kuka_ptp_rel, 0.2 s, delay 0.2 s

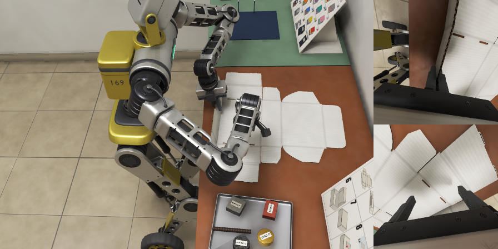R joints 69 39 -91 115 -105 78 -72, 346 -89 63, -6 13 -99, -52 -85 -8, 106. L joints 63 34 -107 139 38 -91 16, 247 92 38, 24 -2 -97, 97 -6 24, 3. Torso joints 386. Base. Camera 298 -1066 1221, -11 67 -74, 99 8 -7

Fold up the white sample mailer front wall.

R: PTP_REL {A1 -0.38, A2 2.39, A3 1.96, A4 0.10, A5 1.94, A6 -1.07, A7 4.24}
R: GRIP(102.7)
L: GRIP(0.0)
